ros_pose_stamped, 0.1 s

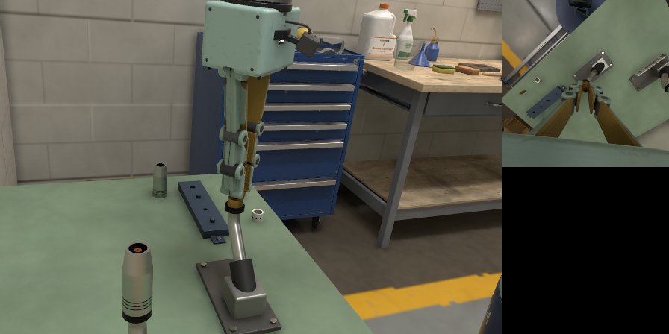R 528 82 182, 0 0 -100, 4 100 0, 15. Camera 295 646 461, 33 -86 -39, -91 -40 11
pose: {position: {x: 0.5283, y: 0.0820, z: 0.1817}, orientation: {x: 0.022, y: 1.000, z: 0.000, w: 0.002}}
gripper: {position: 0.0146}

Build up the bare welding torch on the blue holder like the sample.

pose: {position: {x: 0.5272, y: 0.0819, z: 0.1818}, orientation: {x: 0.193, y: 0.981, z: -0.001, w: 0.000}}
gripper: {position: 0.0088}
